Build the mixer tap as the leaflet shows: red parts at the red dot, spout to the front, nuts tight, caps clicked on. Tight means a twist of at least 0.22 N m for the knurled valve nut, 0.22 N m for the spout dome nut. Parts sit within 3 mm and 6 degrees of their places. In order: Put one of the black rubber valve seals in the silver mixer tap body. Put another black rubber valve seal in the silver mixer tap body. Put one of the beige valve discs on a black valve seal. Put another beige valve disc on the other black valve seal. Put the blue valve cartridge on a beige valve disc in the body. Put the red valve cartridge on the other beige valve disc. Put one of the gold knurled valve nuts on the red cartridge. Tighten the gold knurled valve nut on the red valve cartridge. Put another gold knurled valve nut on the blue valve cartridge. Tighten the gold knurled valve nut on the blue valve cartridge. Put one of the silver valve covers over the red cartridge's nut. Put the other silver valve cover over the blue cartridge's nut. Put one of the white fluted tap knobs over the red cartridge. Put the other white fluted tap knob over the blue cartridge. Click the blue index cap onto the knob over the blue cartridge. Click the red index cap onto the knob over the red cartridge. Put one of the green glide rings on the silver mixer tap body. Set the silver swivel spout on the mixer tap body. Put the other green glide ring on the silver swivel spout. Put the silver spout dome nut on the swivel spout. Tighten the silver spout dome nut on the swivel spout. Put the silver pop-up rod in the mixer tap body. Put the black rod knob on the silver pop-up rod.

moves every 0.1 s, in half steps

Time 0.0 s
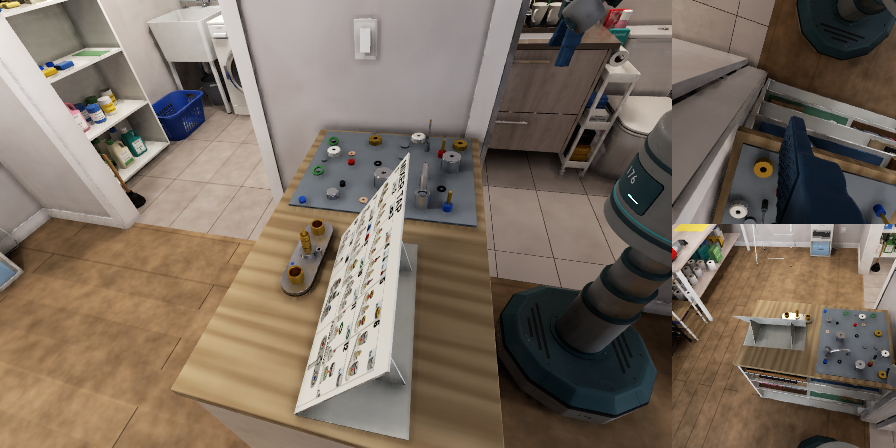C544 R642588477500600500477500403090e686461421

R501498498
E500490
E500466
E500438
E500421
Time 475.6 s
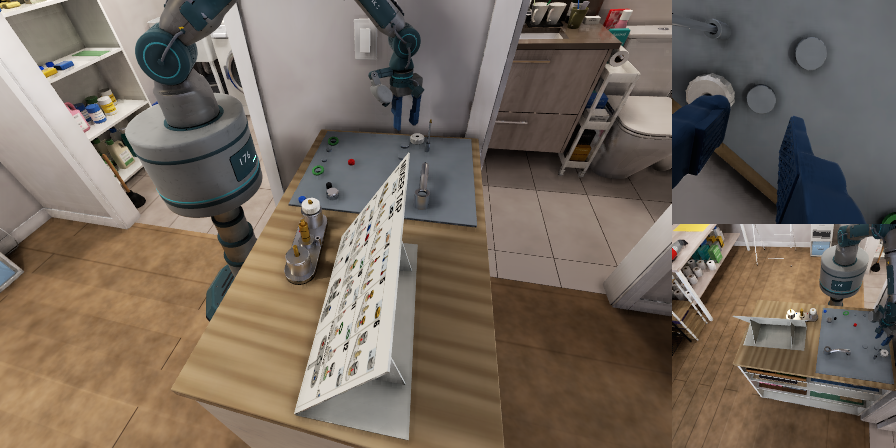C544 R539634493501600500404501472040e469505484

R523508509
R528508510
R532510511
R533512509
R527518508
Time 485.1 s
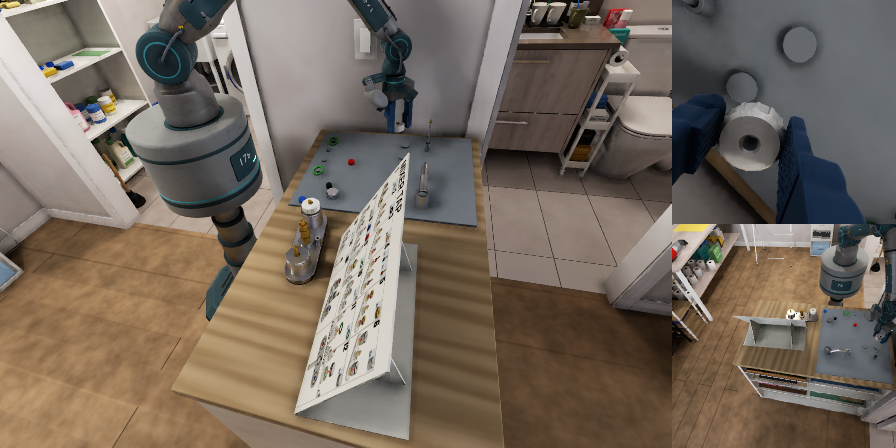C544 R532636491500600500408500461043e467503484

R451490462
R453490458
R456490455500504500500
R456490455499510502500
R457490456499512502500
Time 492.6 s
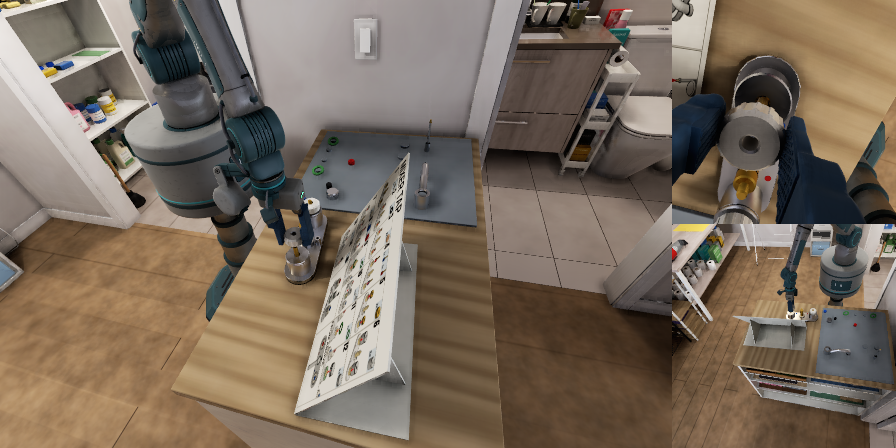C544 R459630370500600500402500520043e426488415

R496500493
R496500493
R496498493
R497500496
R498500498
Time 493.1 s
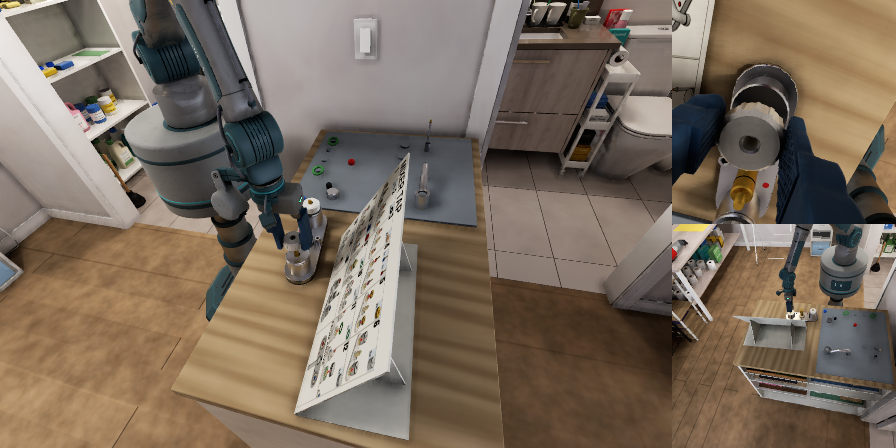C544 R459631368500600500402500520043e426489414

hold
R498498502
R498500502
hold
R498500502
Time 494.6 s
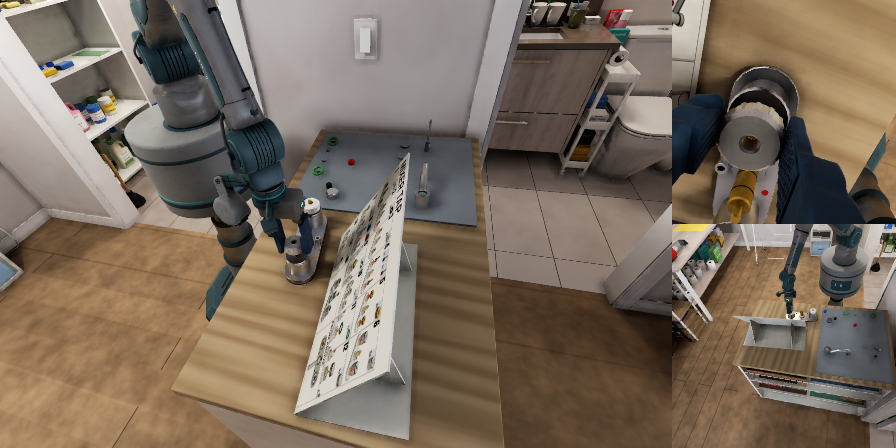C544 R459634367500600500402500520043e427491412

R498506502
R498506502
R498506502
R498506502
R498506502
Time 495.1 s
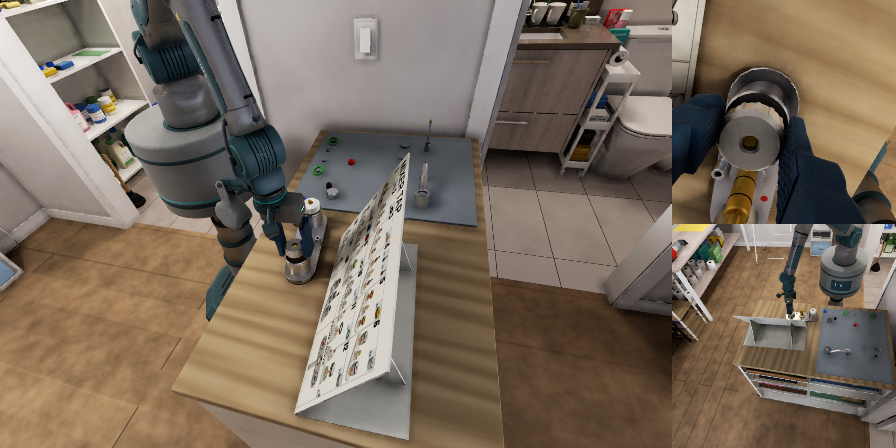C544 R459637367500600500402500520043e428493411

R498506502
R498504502
R498502502
R498502502
R498502502
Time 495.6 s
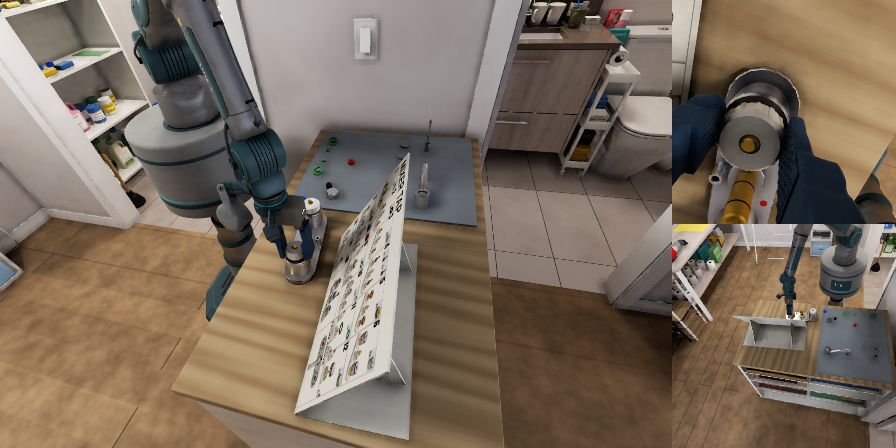C544 R459639367500600500402500520043e428494410

R498502502
hold
R498500502
hold
R501500504
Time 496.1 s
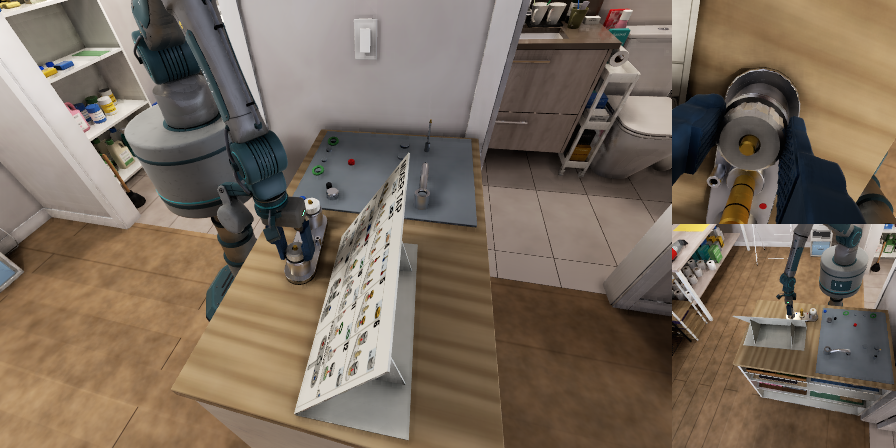C544 R459639367500600500402500520043e429495410

hold
R498498502
R498498502
R498500502
hold
R498496502
hold
hold
R498498502
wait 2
R498498502500500500515
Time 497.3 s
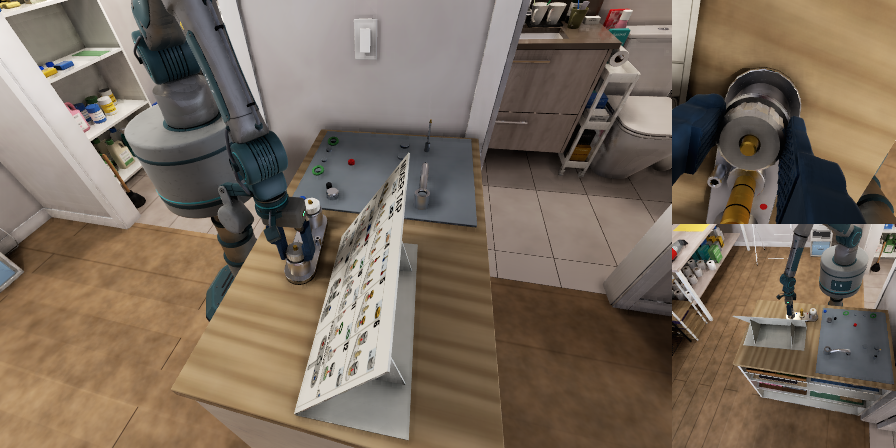C544 R459640367500600500402500520043e429495410

R498498502500500500507
hold
hold
hold
R496492503
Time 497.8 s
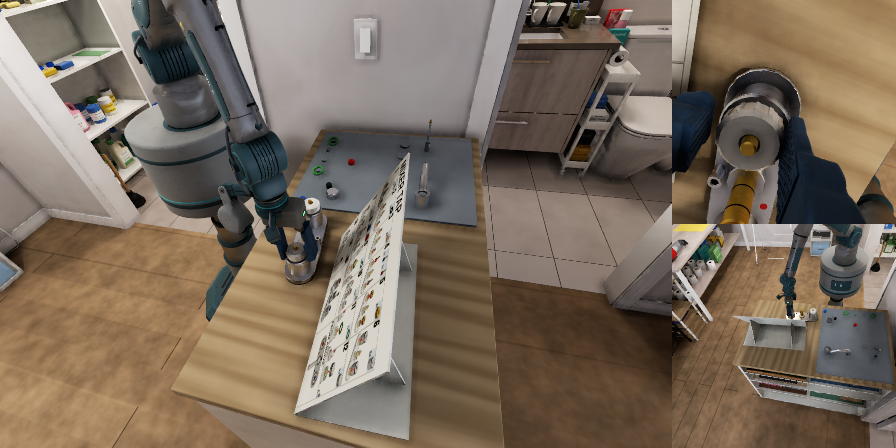C544 R459640367500600500402500520050e429495410

R495484503
R495466503
R495450505
R495448526
R495458554
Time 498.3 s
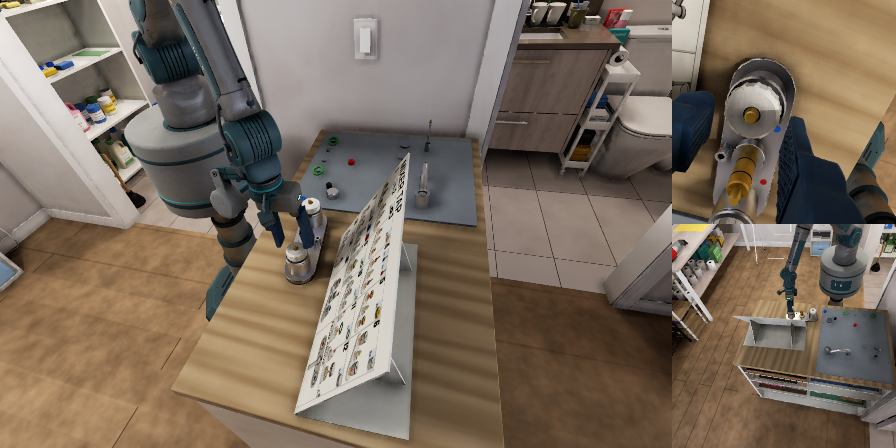C544 R458630371500600500402500520050e426489414

R495474577501500504500
R496488587501498506500
R496496589502498508500
R493498591503500507500
R492498591503500508500
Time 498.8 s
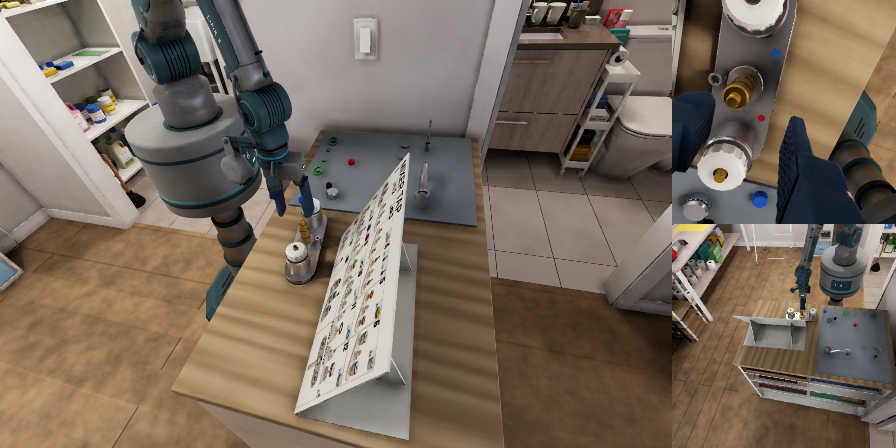C544 R457628393495600501402495520050e427481426

R494498591503500508500
R495498588501500508500
R493498588501500508500
R494504588503500506500
R495512586503500506500
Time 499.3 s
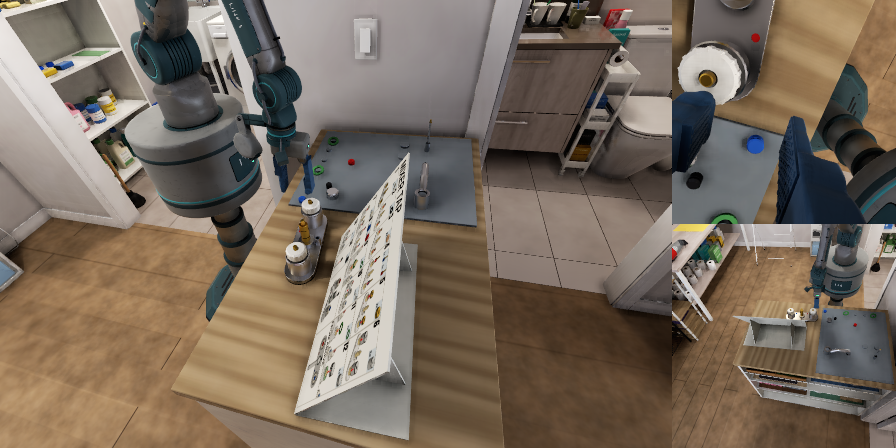C544 R455629416488599502403488520050e432478437

R499534575503500508500
R505554562503500508500
R508562545
R507554535502500502500
R501538526
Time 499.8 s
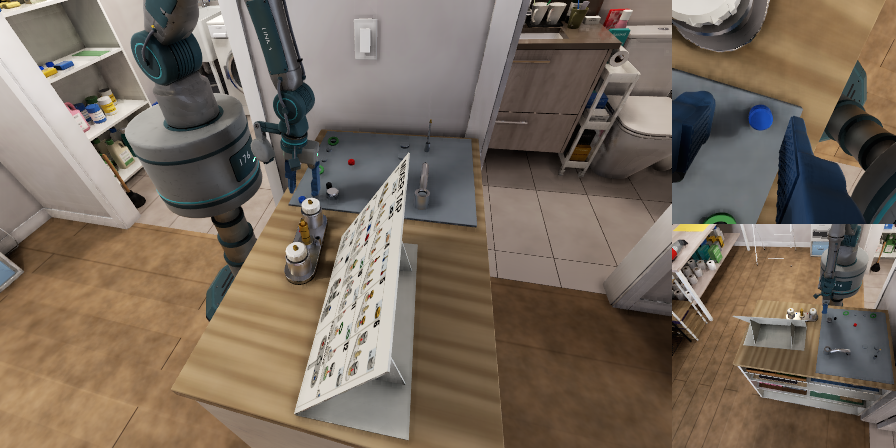C544 R457643429483599503403483519050e445486439

R500524518
R501510508
R501502504
hold
hold
R498498500500500500477
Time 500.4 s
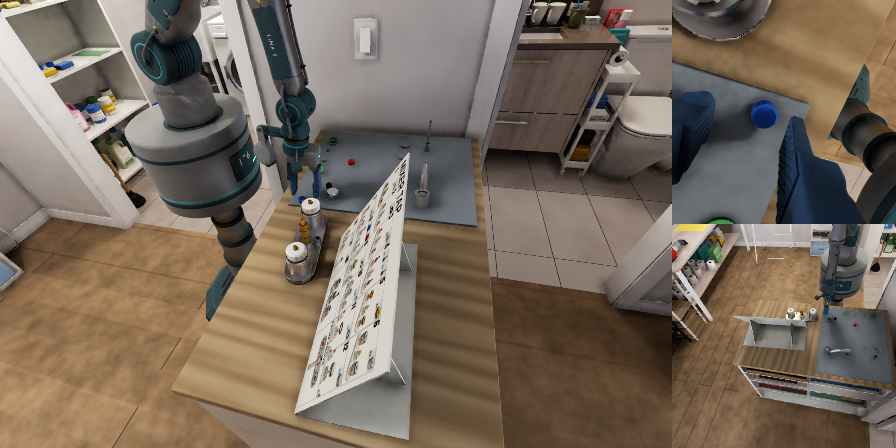C544 R457645431484599503403483519050e448489439

hold
R498500500
R498502502
R500504502
R500506500
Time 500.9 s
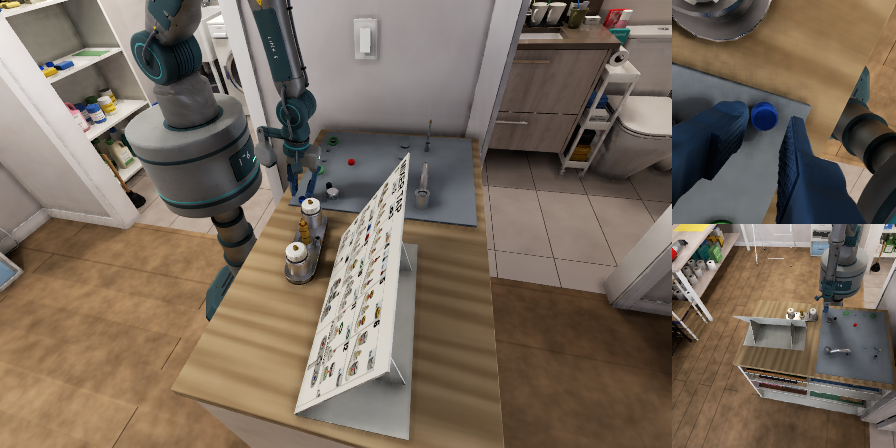C544 R458646430483599504403483519027e449490439

R500508500
R500508500
R498508500500500498500
R498508500
R498508500
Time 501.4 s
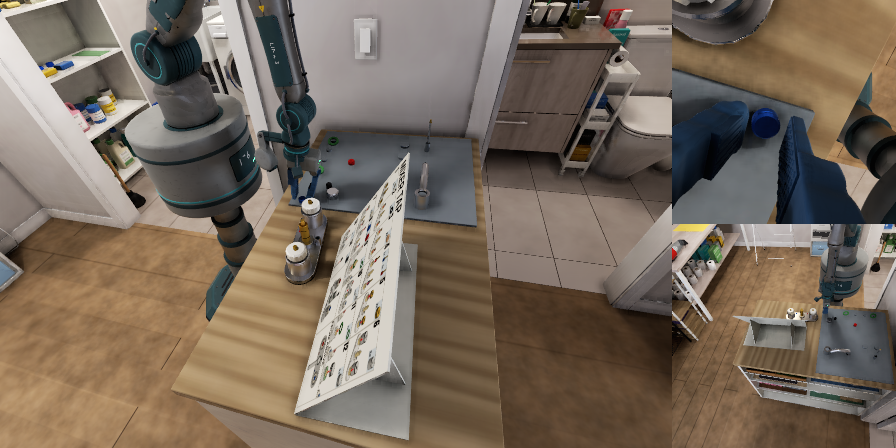C544 R458649430484599504403484519027e450492438

R498508500
R498508502
R498508502
R498506502
R496504503
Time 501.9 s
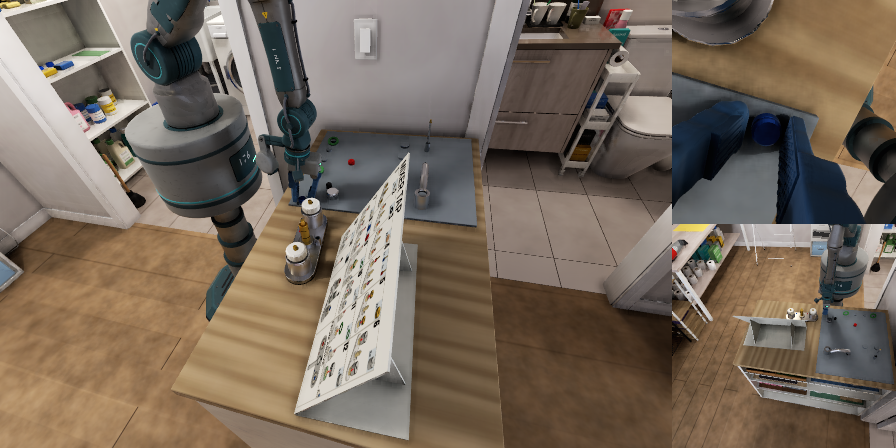C544 R458651430484599504403484519027e452494437

R498502500
hold
R498500500
R498500502
R498500502
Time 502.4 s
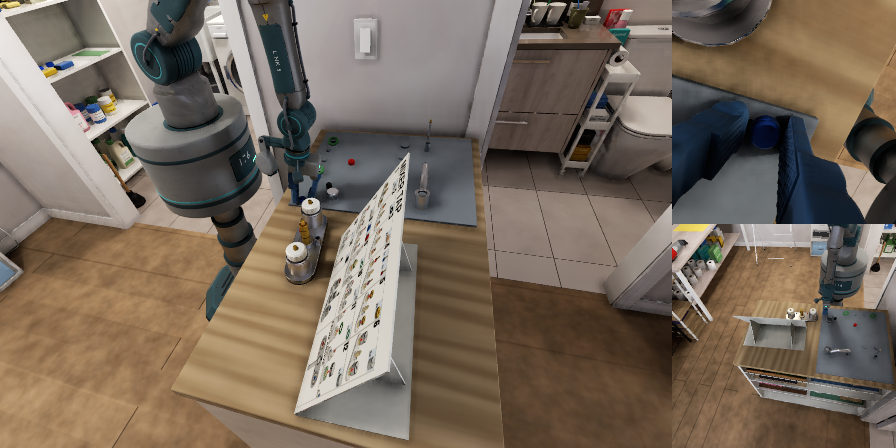C544 R457652430484599504403484519027e452495436

R500500502
hold
R498500500
R498500500
R498500502
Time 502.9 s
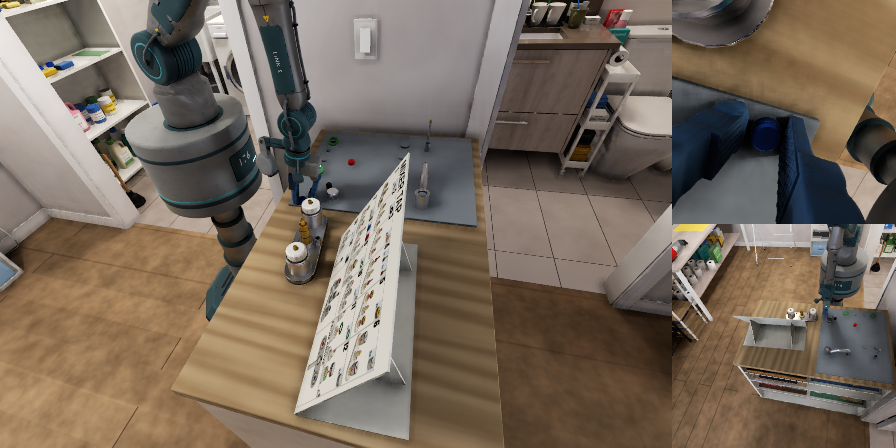C544 R457652430484599504403484519027e453495436

R498500502
R498498502
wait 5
R500498502500502500489
hold
R500498500
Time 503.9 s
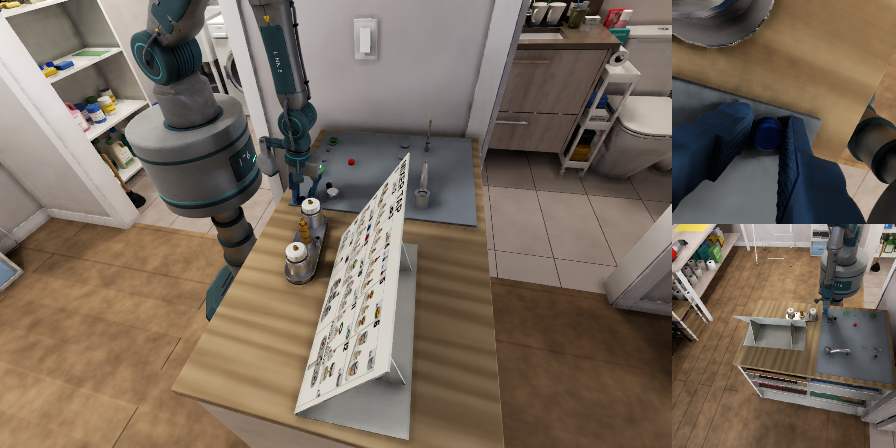C544 R458652430484599504403484520021e453495436

hold
hold
R498498502498500500494
hold
hold
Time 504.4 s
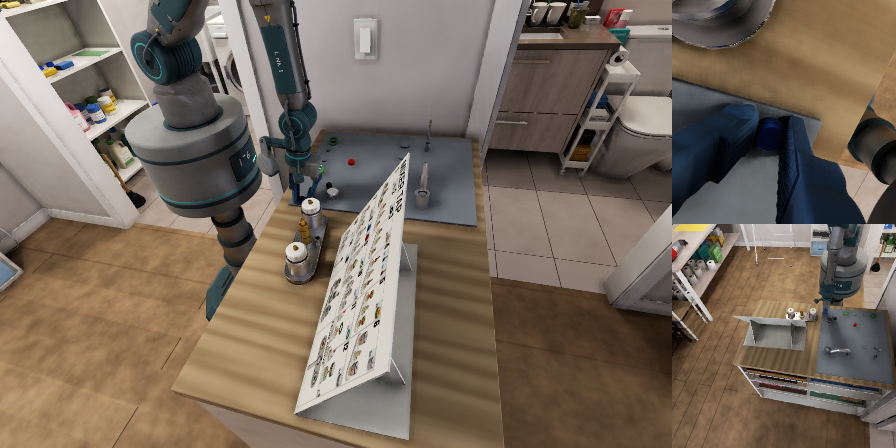C544 R458653430484599503403484520020e453495436

hold
hold
R498494502
R498492502
R498492502
R498492500
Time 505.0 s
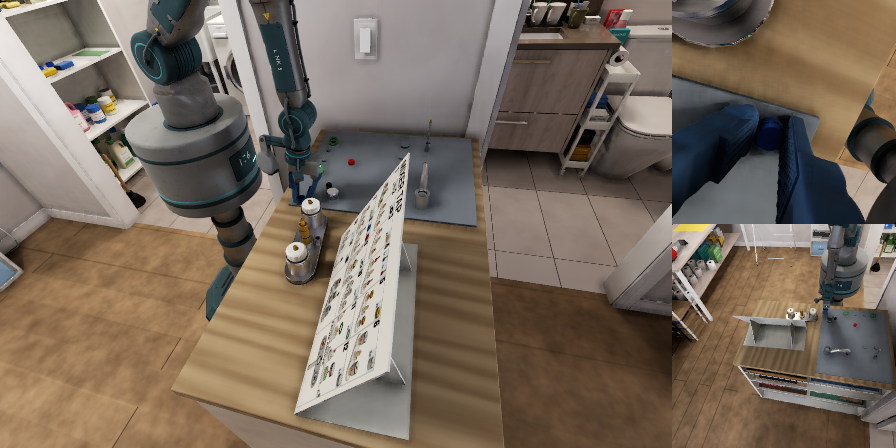C544 R458652430484599503403484520020e452495437

R498490500
R498490502
R498492502
hold
hold
hold
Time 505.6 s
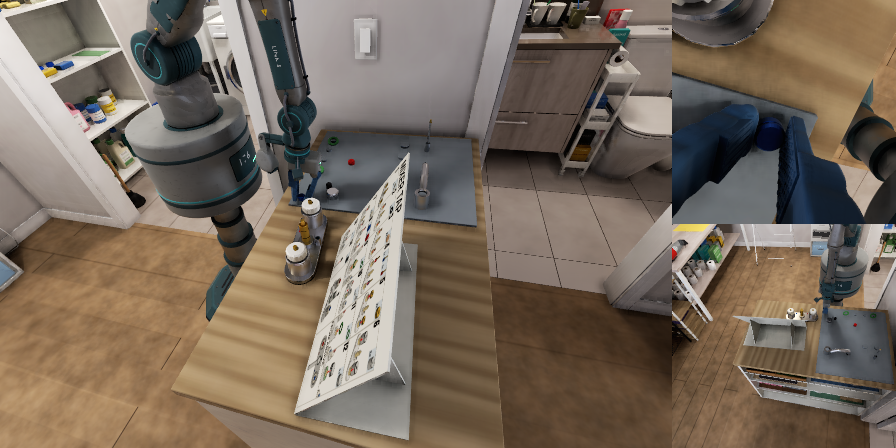C544 R458650430484599503403484520020e451493437

R500496502502498500500
R500492502
R500488500
R500484500
R502478502
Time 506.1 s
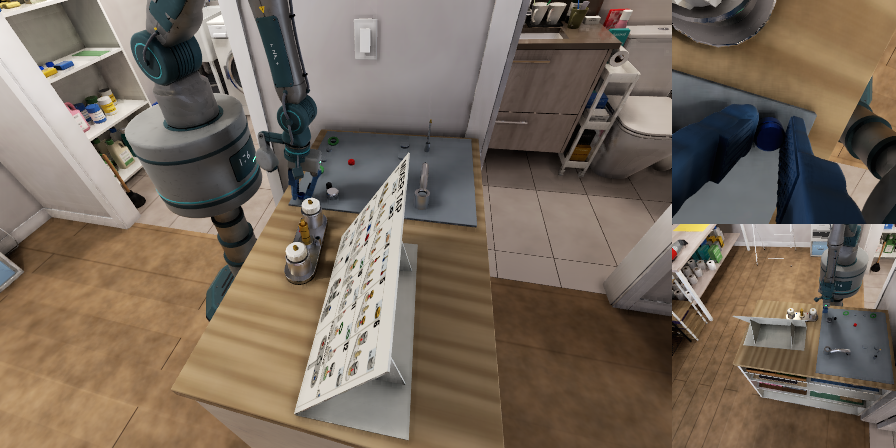C544 R458648430484599504403484519020e450492437

R504474501
R504470501
R504468499
R504462499
R506460497
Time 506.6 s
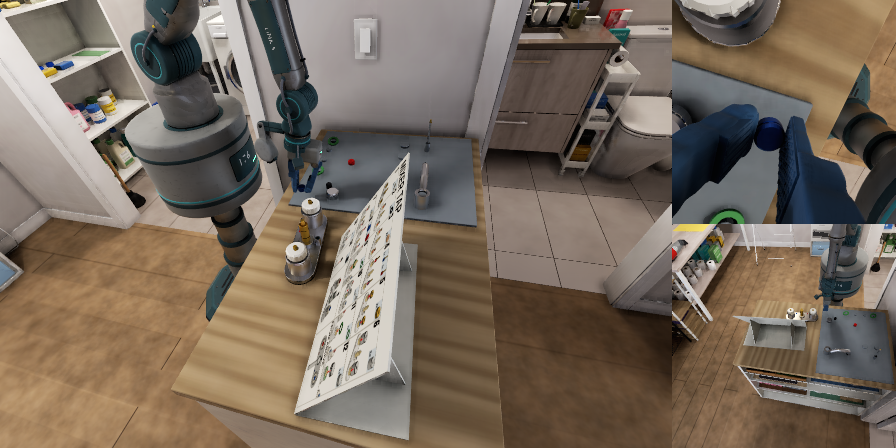C544 R459642430484599504403484519020e445486441

R505458495
R507460493
R506464485
R505470475
R502478467
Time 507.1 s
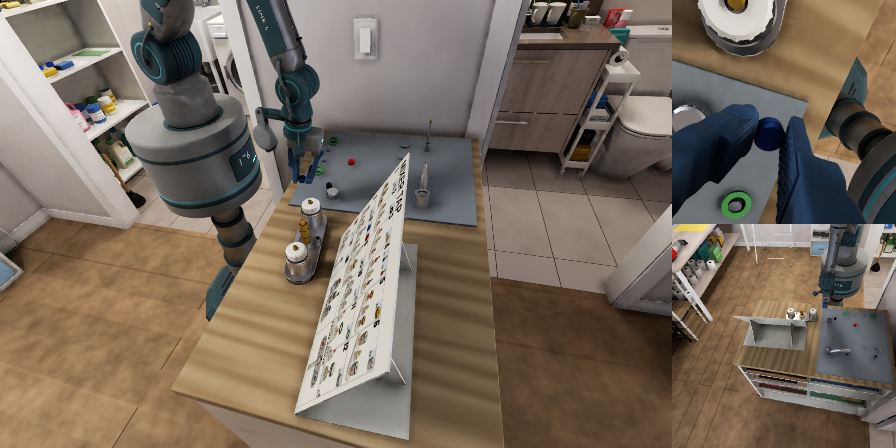C544 R461631426484599504403484519020e439480442

R501486464
R503492461
R503496461
R501498462
R499498460
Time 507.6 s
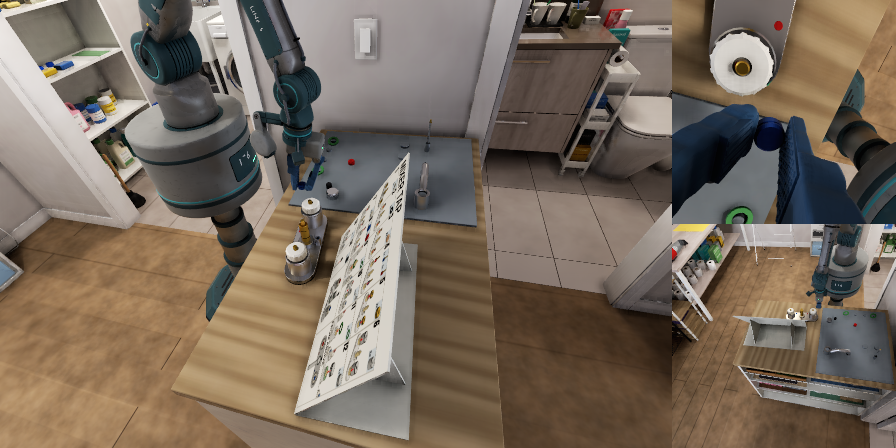C544 R462630415484599504403483519020e437481437

R501496460
R501496462
R501498462
R501498460
R501498460
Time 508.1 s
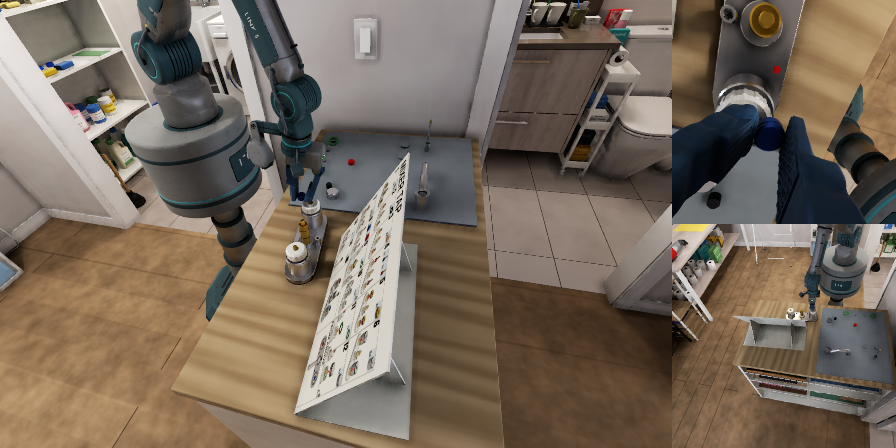C544 R463629404484599504403483519020e436483432

R501496462
R501496464
R501496462
R501498462
R501498460
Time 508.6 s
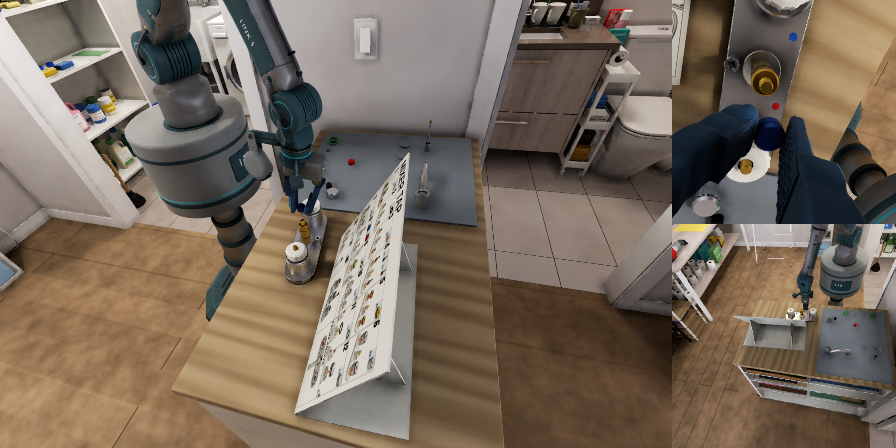C544 R463629393484599504403484519020e435486426

R499496460
R499496462
R499498462
R499498462
R497498464
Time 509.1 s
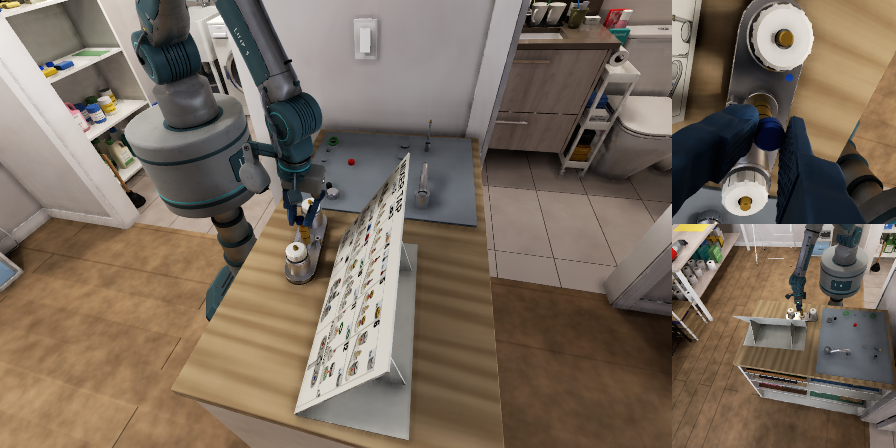C544 R464629383484599504403484519020e434489421

R497498466
R496500472
R495502476
R494500483
R494500487
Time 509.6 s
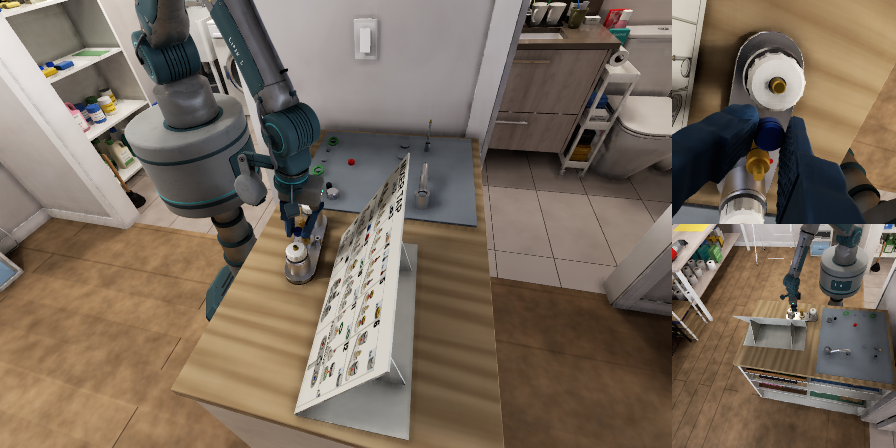C544 R463630375484599504403484519020e434492417

R497498492
R497498496
hold
hold
hold
R500496500
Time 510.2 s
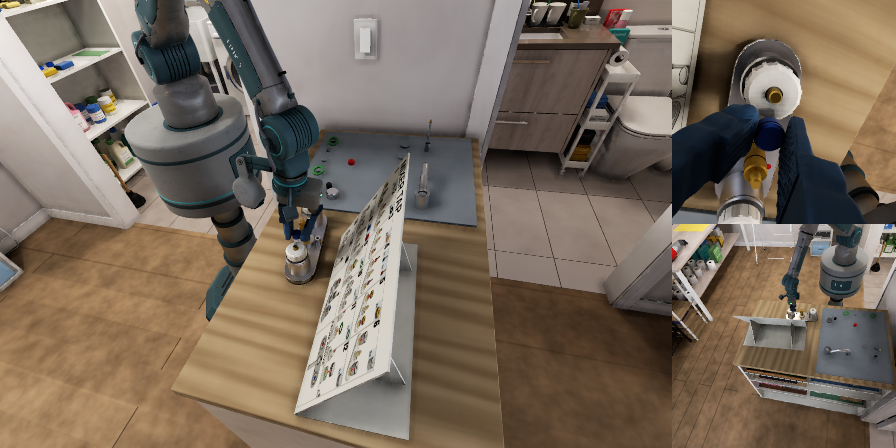C544 R462630373484599504403484519020e433492416

R497496496
R497498494
R497498492
R497498492
R495500493
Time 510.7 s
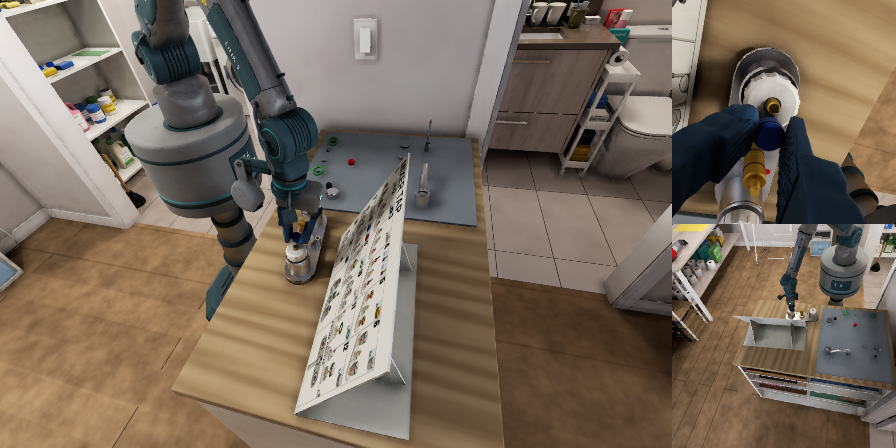C544 R462630371484599504403484519020e433493415

R495500493
R497500492
R497498492
R497500492
R497500494
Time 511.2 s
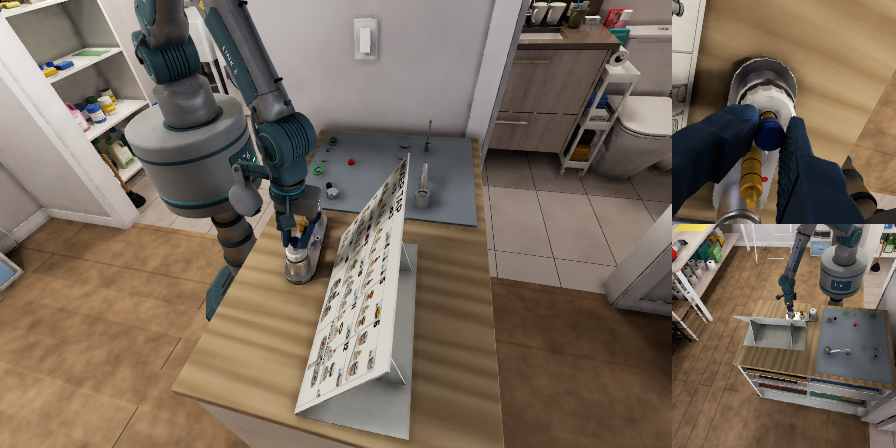C544 R462631369484599504403484519020e433494414

R497500496
R498500498
hold
R498500502
R498500502
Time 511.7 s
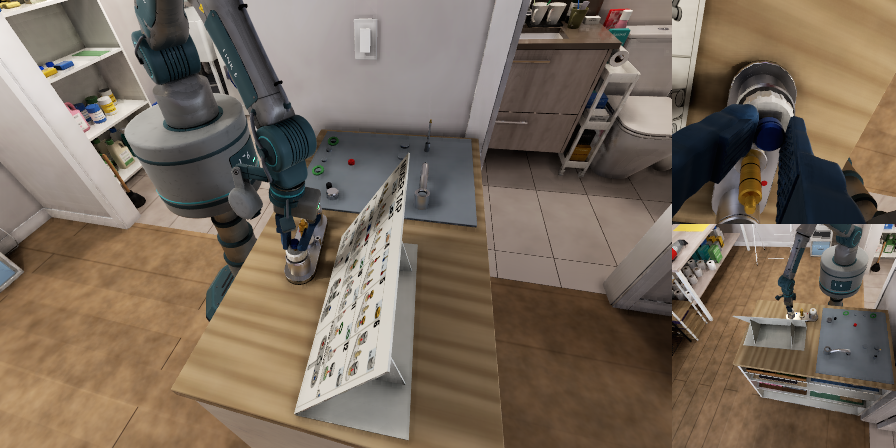C544 R461632368484599504403484519020e433495413

hold
R498500502
hold
R498500502
R498500502
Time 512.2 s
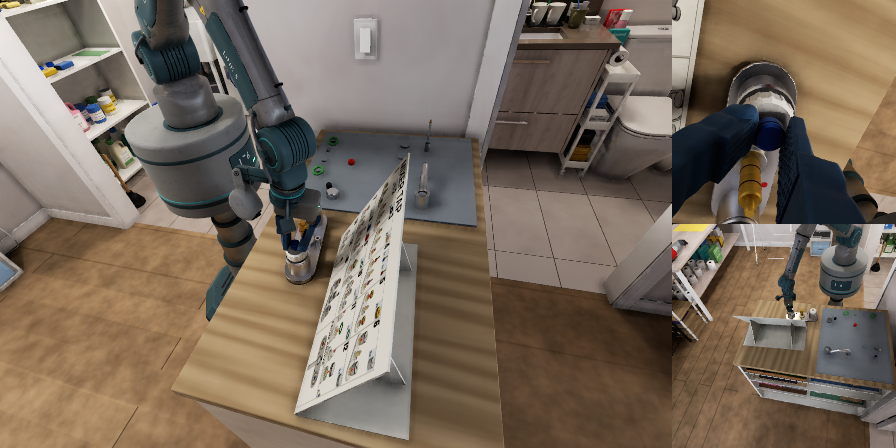C544 R461632368484599504403484519020e433495413

hold
R498500502
hold
hold
R498498502
R498500502
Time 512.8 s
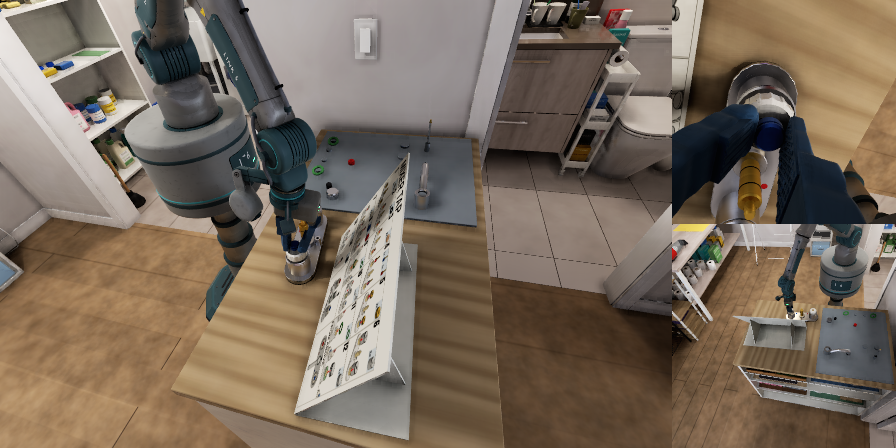C544 R461633368484599504403484519020e433496413

hold
R498500502
R498500502
hold
R498500502
hold
R499500504
R498498502
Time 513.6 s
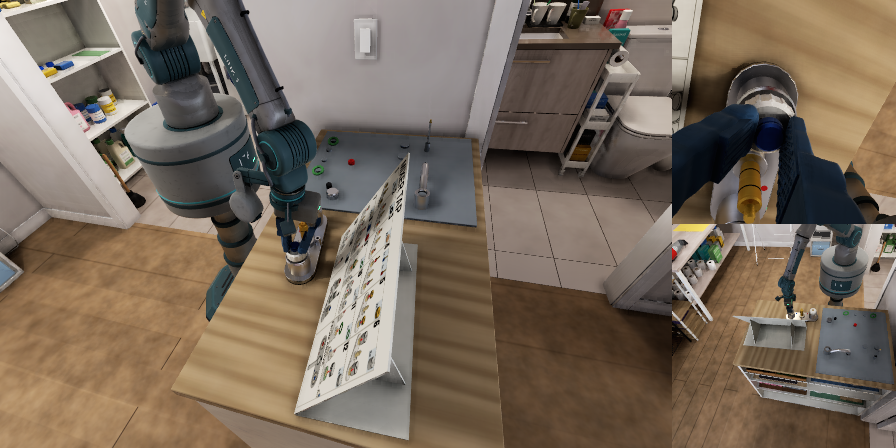C544 R461634367484599504403484519020e434496412

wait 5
R499498504500500500490
hold
hold
hold
R498500502
hold
hold
R498502502
hold
R500502502
R500504502
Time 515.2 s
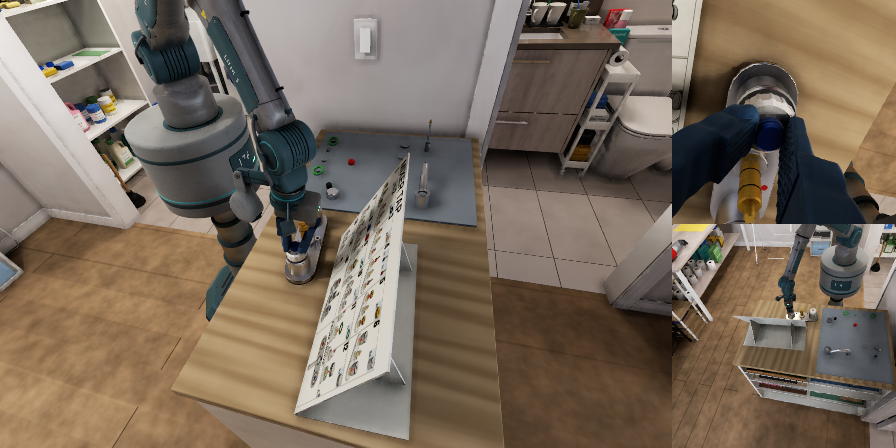C544 R461634368484599504403484519020e434496412

hold
R498506502
hold
hold
R498506502
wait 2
R498508502
hold
R499510504
hold
R498512502
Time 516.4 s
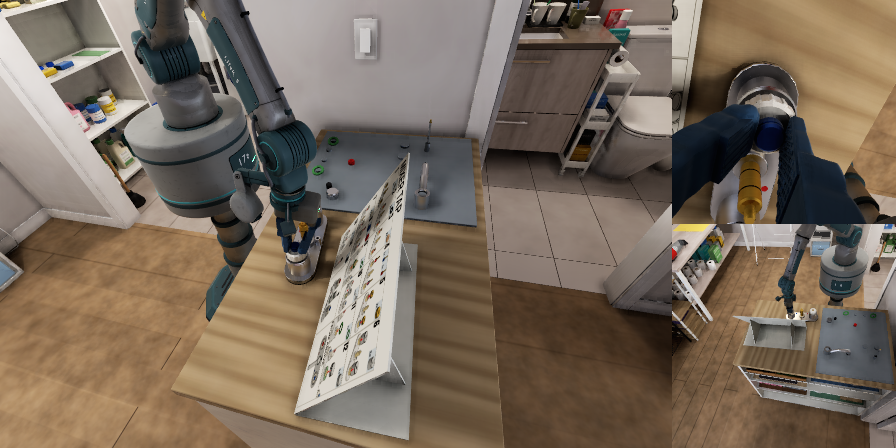C544 R461634368484599504403484519020e434497412

hold
R498498502
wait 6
R498496502
hold
hold
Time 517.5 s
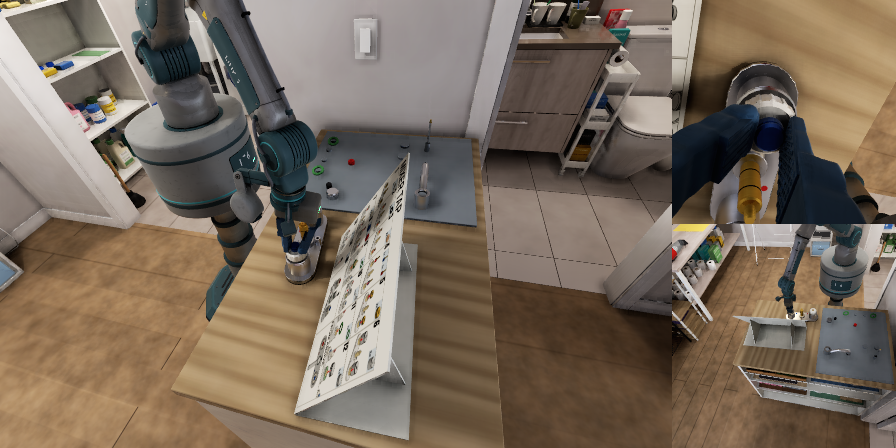C544 R461634368484599504403483519020e434496412

R498494502
hold
hold
hold
hold
hold
hold
R498496502
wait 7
R498498502500500500515
R498498502500500500509
hold
hold
R498496502
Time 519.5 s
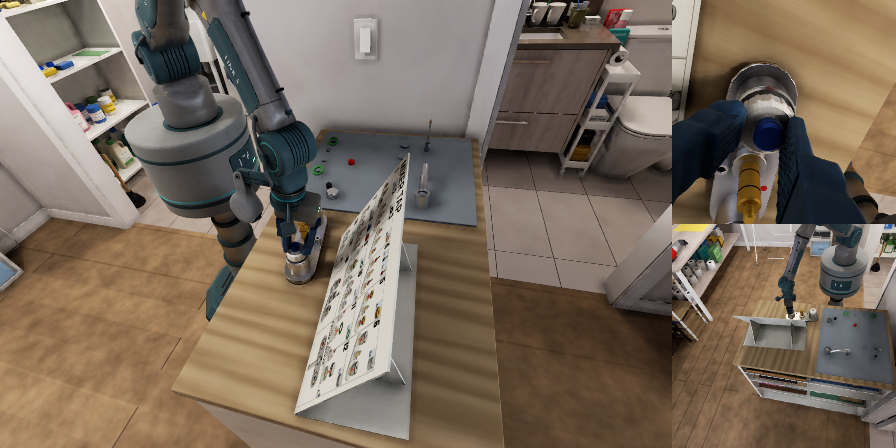C544 R461634368484599504403483519029e434496412

R498490502498500500500
R497480504
R497468506498500498500
R500462514
R507468535
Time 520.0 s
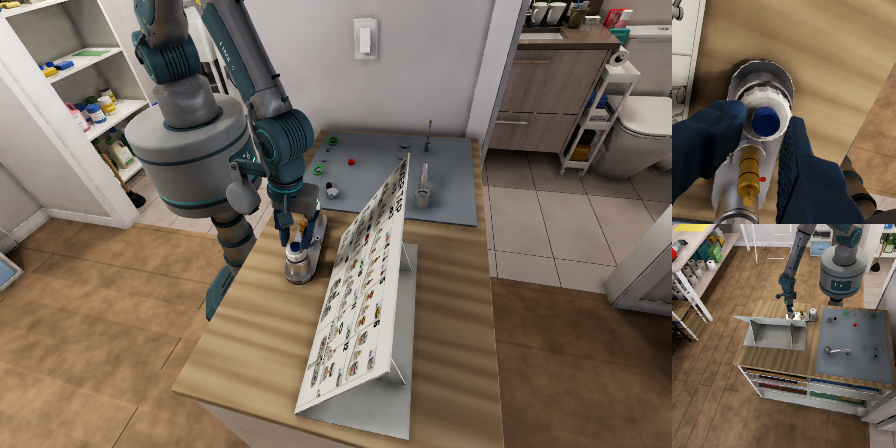C544 R461629369484599503403484520029e432492415

R514482559
R519492578
R522496586
R522498588
R520498588
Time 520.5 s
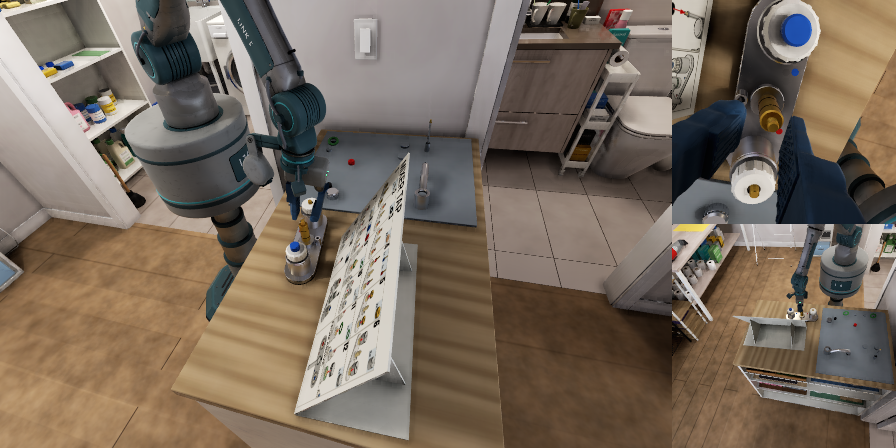C544 R466627387484599502403484520029e435486425

R520498590
R520498590
R522498590
R524500590
R524498590
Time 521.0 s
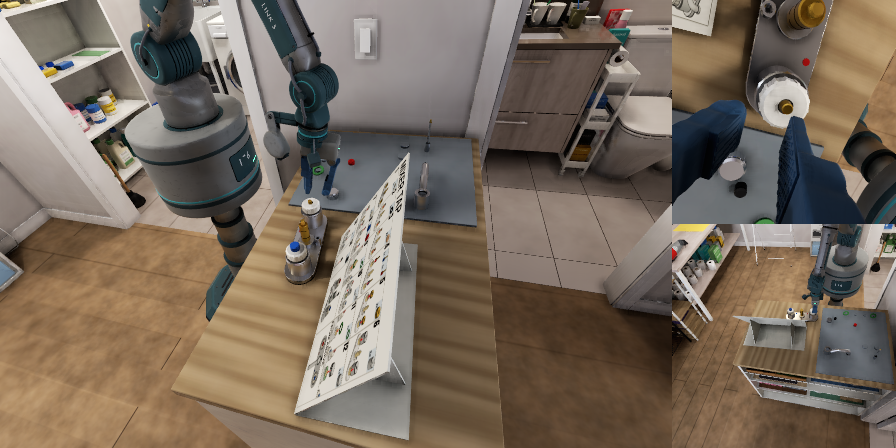C544 R472627411484599502403484520029e440483438

R522498590
R522502588
R524508588
R528514585
R530518585
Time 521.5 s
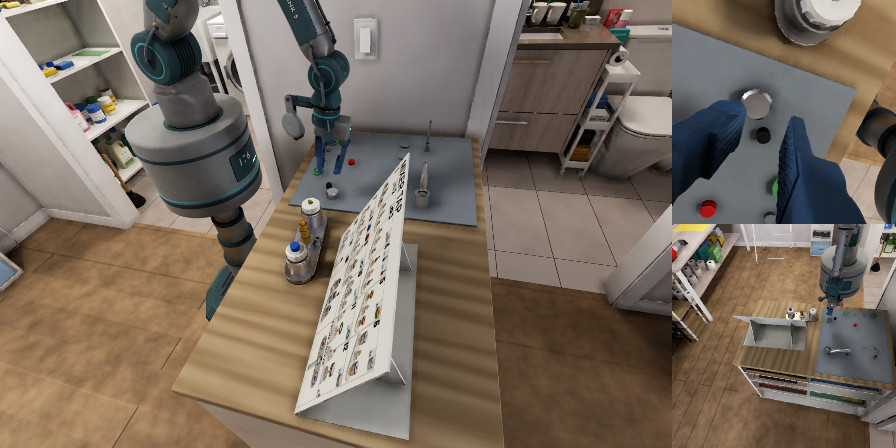C544 R478628431484599502403484520029e445482450

R529520583
R529520583
R529518581
R529518581
R531518581
